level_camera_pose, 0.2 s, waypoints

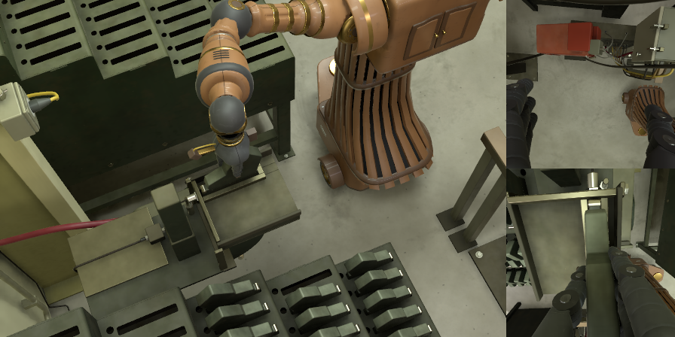R -114 1446 694, -1 100 -2, -39 2 92, 21, tips 0 -9 154, 23 29 158, 0 29 158, -23 29 158. L 1141 1404 1232, 7 98 -16, -92 1 -38, 126, tips 0 76 145, 23 -74 147, 0 -74 147, -23 -74 147. Camera 2698, -5 90 43, 100 5 0
R471862423499600498461502592021t500500500i500500500m500500500r500500500 L785851558507598484408501462126t500500500i500500500m500500500r500500500

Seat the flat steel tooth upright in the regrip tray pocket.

R472862425498600499461501592006t500569447i500438477m500438477r500438476 L786851559507599484408500462126
